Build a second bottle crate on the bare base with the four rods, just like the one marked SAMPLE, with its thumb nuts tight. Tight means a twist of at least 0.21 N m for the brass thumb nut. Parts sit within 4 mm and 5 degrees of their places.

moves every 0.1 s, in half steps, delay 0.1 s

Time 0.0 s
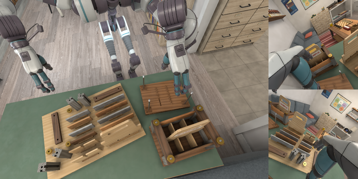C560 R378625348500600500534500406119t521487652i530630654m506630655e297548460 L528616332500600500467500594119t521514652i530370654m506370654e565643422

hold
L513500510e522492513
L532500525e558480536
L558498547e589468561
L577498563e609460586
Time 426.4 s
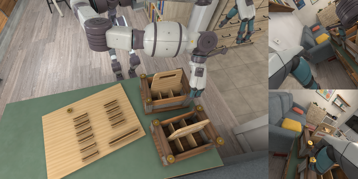C560 R561650334501600499469499405017t522537653i535574654m509575655e454590375 L616618403500600500466500594119t521514652i530370654m506370654e617628521

R504498505501558503500t499499500i499500500m500501500
R504498500501532503500t500499500i500500499
R504500498t500498500i499500499m500499499
R502500497500502500500m500499499
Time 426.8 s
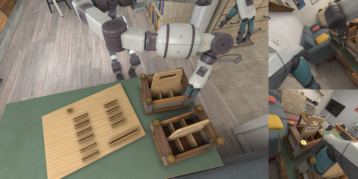C560 R561650334500600500434500425021t521536653i535577655m509579656e468596383 L616618403500600500466500594119t521514652i530370654m506370654e617628521

R501500498t500496500i500503500m500502499
Rt500494500i500510500m500508499
Rt500492500i500513500m500512499
Rt500495500i500509500
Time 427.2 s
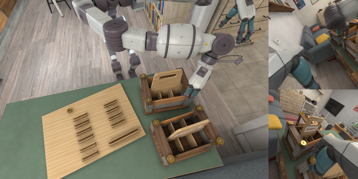C560 R561650334500600500433500426028t521532653i534580654m509581655e469596383 L616618403500600500466500594119t521514652i530370654m506370654e617628521

Rt500498500i500503500m500504500
R499500502500486500500m500499500
R500500504500456500500
R496500507500430500500e420480451
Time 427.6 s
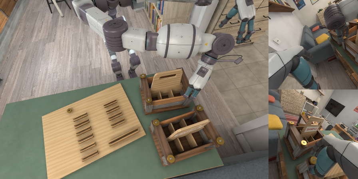C560 R562650334500600500436500423041t521527653i534588654m509590654e468596382 L616618403500600500466500594119t521514652i530370654m506370654e617628521

R494498506500414500500e397476447
R494494506498404499500e392486447
R495494504498400499500e387498451
R497496501499400497500e391508457
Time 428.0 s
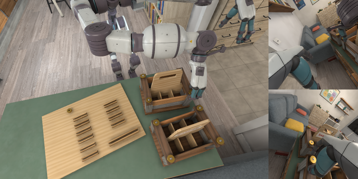C560 R561650335499600498492498400041t521527653i534588654m509589654e448592372 L616618403500600500466500594119t521514652i530370654m506370654e617628522

R499496495499402497500
R498496492500406496500e412526472
R499500490500412496500
R502498489500420496500e450530487
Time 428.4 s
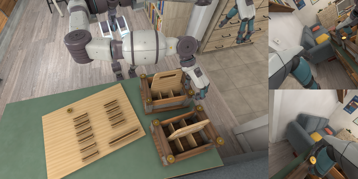C560 R561649335500600496561497421041t521527653i534588654m509588654e429595365 L616618403500600500466500594119t521514652i530370654m506370654e617628521

R502500492502426497500
R502500497504430498500
R500504500504432498500
R500504500504430498500
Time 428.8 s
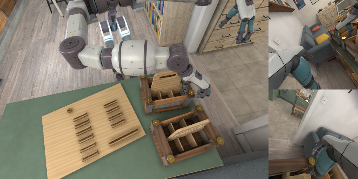C560 R561649334502600497594497466041t521527653i534588654m509588654e423602363 L616618403500600500466500594119t521514652i530370654m506370654e617628521

R501504503503428499500
R501504505503428499500t500501500m500499500e555534513
R501504505503426499500t500504500i500496500m500496500
R501504505502426501500t500508500i500493500m500492500
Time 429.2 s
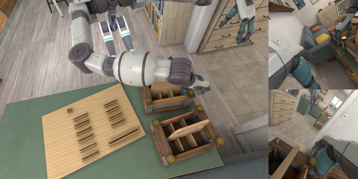C560 R561650334504600499598496519040t521527653i534588654m509588654e429612364 L616618403500600500466500594119t521514652i530370654m506370654e617628521

R501504503501432503500t500510500i500490500m500490500
R502500501501444503500t500510500i500489500m500489500
R500500500500468504500t500501500i499501500m500501500
R501500498498492508500t501511497i499499499m500499498
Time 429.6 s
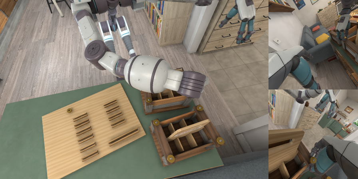C560 R561650335504600502577496563023t522534653i534578654m509578654e447613370 L616618403500600500466500594119t521514652i530370654m506370654e617628521

R501500498497518505500t502524492i498494497m500493496e483490490
R500500500499540502500t503527490i499490496m499489495
R499498502500552500500t503528490i498489497m499490496
R501498505501558498500t503527489i498488496m499489495
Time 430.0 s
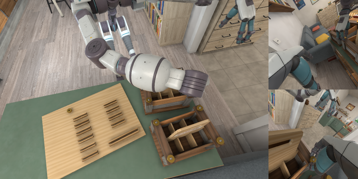C560 R560651334500600500583500555019t522538652i533579653m509577653e444611369 L616618403500600500466500594119t521514652i530370654m506370654e617628521

R503498506502562497500t502526490e422492475
R503496506503562495500t502530489i498485495m500486495
R503496506502562497500
R504496505501562498500
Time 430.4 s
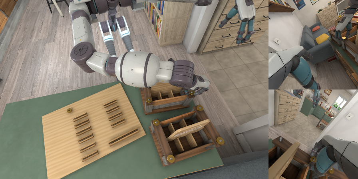C560 R560651335501600501599499513018t522539652i533577653m508577652e429610364 L616618403500600500466500594119t521514652i530370654m506370654e617628521

R503496502499560497500e469456494
R504496500499560497500
R503496499498562499500
R504494498498564499500
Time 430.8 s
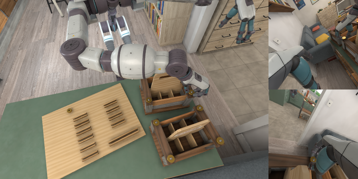C560 R561651335503600500594498467018t522538652i533576653m508576653e422602363 L616618403500600500466500594119t521514652i530370654m506370654e618628521

R505494496498568499500e523456509
R505492496498570499500
R505492496497572501500
R502492497497574501500e561472519
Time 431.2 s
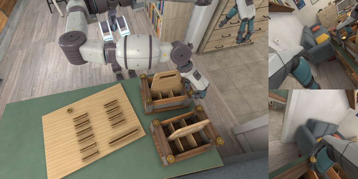C560 R561650335503600499567497426018t522538652i533576653m508576653e426594364 L616618403500600500466500594119t521514652i530370654m506370654e617628521

R503492499499576502500e571470525
R503494499498574503500
R502494501500574504500
R502494504501574503500
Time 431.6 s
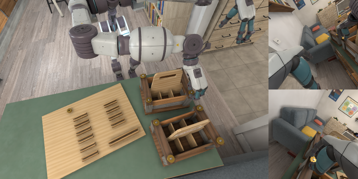C560 R561650335502600498517498402018t522538652i533576653m508576653e439590369 L616618403500600500466500594119t521514652i530370654m506370654e618628521

R502494504501574503500e586524536
R501496505500574504500t501523492i499490497m500490496
R501496505500572504500t500508498i499496499m500496499
R502494504501564503500t500499500i499500500m500499500
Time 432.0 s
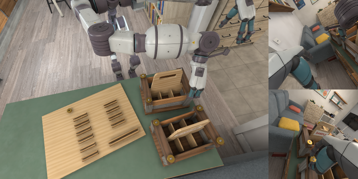C560 R561650335501600499463499407017t523539652i534577653m508576653e456594376 L616618403500600500466500594119t521514652i530370654m506370654e617628521

R502496501502540501500i499500500m500500499
R501498498t500498500i500500499m500500499
hold
Rt500497500i500502500m500501500
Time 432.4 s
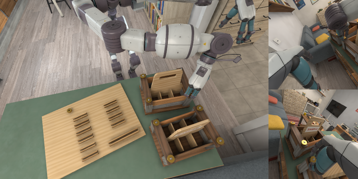C560 R561650334500600500436500423022t522537653i534579654m508579654e467597382 L616618403500600500466500594119t521514652i530370654m506370654e617628521

Rt500492500i500507500m500507500
R501500498t500491500i499511501m501510500
Rt500494501m501509500
R500500500500494500500i500504501m501504501
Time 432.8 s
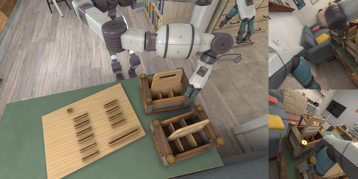C560 R562650334500600500437500423035t522530653i534585654m508585654e467597382 L616618403500600500466500594119t521514652i530370654m506370654e617628522

R498500503500464500500i500499500
R497500505500430500500m500499500e421480452
R494498506500408500500m500499500
R493496508500398500500
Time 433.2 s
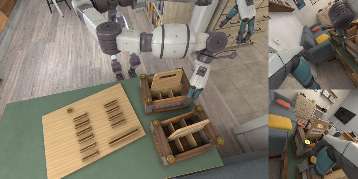C560 R562650335499600499459499409041t522528654i533589654m509589655e459595377 L616618403500600500466500594119t521514652i530370654m506370654e618628522

R494494503498394499500e381498450
R497494498497392498500e383502458
R497494494498396496500
R499498490500404496500e415516476
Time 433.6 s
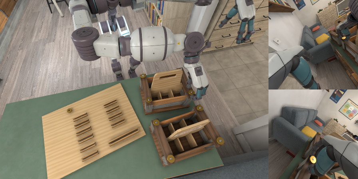C560 R561649335499600496536497407040t522528654i533588654m509588655e436593367 L616618403500600500466500594119t521514652i530370654m506370654e617628522

R500498488501414494500e436516483
R501498491501424494500e459528488
R501502494502430497500e482542492
R502504497503432499500
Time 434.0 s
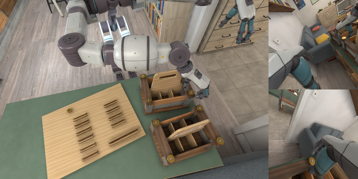C560 R561649334503600495585495448040t522528654i533588654m509588655e423597363 L616618403500600500466500594119t521514652i530370654m506370654e618628521

R501502498503432499500
R501504503504432498500
R500504504504430498500t500502500m500498500e539544509
R499506506503426499500t500506500i500497501m500495500
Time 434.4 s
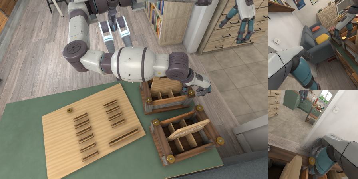C560 R561649334504600498600495497040t522528654i533588654m509588655e425608363 L616618403500600500466500594119t521514652i530370654m506370654e618628521

R501504505503424499500t499509500i500493501m500492500
R501506505502426501500t499511500i500490500m500490500
R500504504500432504500t500511500i500489500m500489500
R502500501499456506500t500499499i500493499m500495499
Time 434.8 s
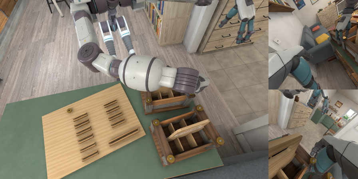C560 R561650335505600502587495550027t522534654i533582655m509581655e439614368 L616618403500600500466500594119t521514652i530370654m506370654e617628521

R504500498498486508500i500494500m500500499
R502502497498516508500t499514496i500496498m500495497e489484496
R499500497498538503500t500528492i499492497m500490496
R498498499500550500500t502539487i498488495m499485494
